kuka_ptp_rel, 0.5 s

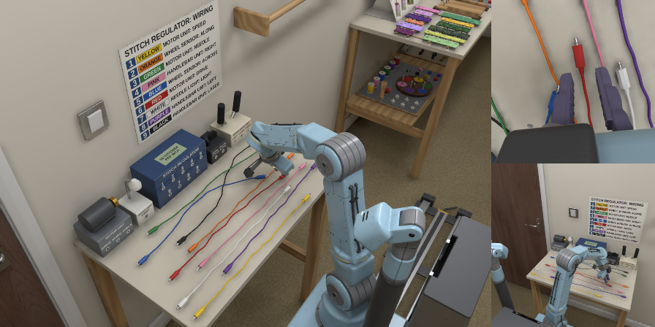R joints 22 12 4 109 -48 70 79, 447 -207 902, -7 -40 -91, -98 18 0, 23. Torso joints 310. Base. Camera -134 749 1939, 44 -59 -67, -80 -59 -1

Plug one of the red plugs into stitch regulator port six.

PTP_REL {A1 0.27, A2 0.75, A3 -0.35, A4 1.12, A5 0.16, A6 -2.18, A7 1.46}
